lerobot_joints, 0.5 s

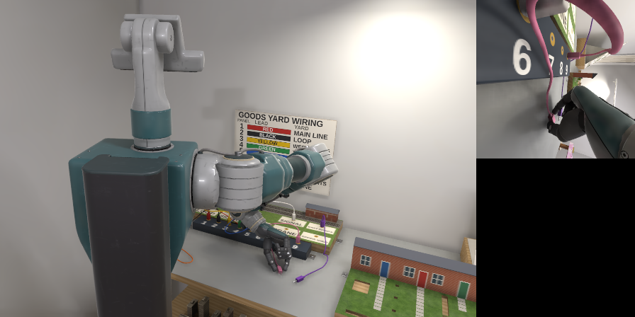R joints 83 38 -125 92 -98 107 -58, 377 -292 13, -70 -13 -71, 18 -98 0, 7, tips 15 31 124, 15 63 126, 6 43 74, -10 40 66, -21 39 59. Torso joints 731. Camera -616 -199 675, 95 4 -30, 5 -100 2
{"j1.pos": 83.2, "j2.pos": 38.2, "j3.pos": -125.4, "j4.pos": 91.7, "j5.pos": -97.6, "j6.pos": 106.6, "j7.pos": -58.3, "grip.pos": 7, "thumb_x.pos": 15.0, "thumb_y.pos": 31.4, "thumb_z.pos": 124.0, "index_x.pos": 15.2, "index_y.pos": 63.1, "index_z.pos": 125.6, "middle_x.pos": 6.2, "middle_y.pos": 43.4, "middle_z.pos": 73.8, "ring_x.pos": -10.0, "ring_y.pos": 40.4, "ring_z.pos": 65.7, "little_x.pos": -21.3, "little_y.pos": 38.9, "little_z.pos": 59.4, "t1.pos": 730.8}

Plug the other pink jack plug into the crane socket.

{"j1.pos": 83.2, "j2.pos": 38.3, "j3.pos": -125.4, "j4.pos": 91.9, "j5.pos": -97.6, "j6.pos": 106.4, "j7.pos": -58.2, "grip.pos": 0, "thumb_x.pos": 15.1, "thumb_y.pos": 37.9, "thumb_z.pos": 124.3, "index_x.pos": 16.5, "index_y.pos": 51.9, "index_z.pos": 125.2, "middle_x.pos": 5.9, "middle_y.pos": 43.7, "middle_z.pos": 73.4, "ring_x.pos": -10.1, "ring_y.pos": 40.1, "ring_z.pos": 65.4, "little_x.pos": -21.0, "little_y.pos": 38.9, "little_z.pos": 59.4, "t1.pos": 730.7}
